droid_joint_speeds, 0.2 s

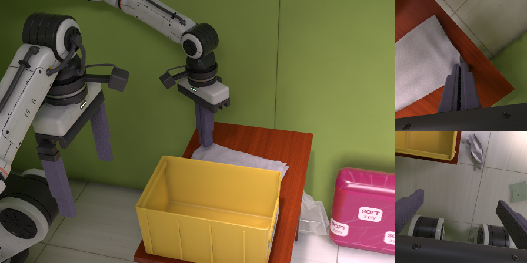R joints 61 3 -65 100 63 -115 84, 371 32 553, 0 0 -100, 0 -100 0, 128. L joints 48 58 -66 81 70 -74 -103, 463 404 370, 0 0 -100, -82 57 0, 2. Torso joints 10. Camera 752 -518 1107, -26 76 -59, 96 28 -6

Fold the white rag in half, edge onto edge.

[0.00, 0.00, 0.00, 0.00, 0.00, 0.00, 0.00, 0.00, 0.00, 0.00, 0.00, 0.00, 0.00, 0.00, 0.00, 0.87, 0.000]
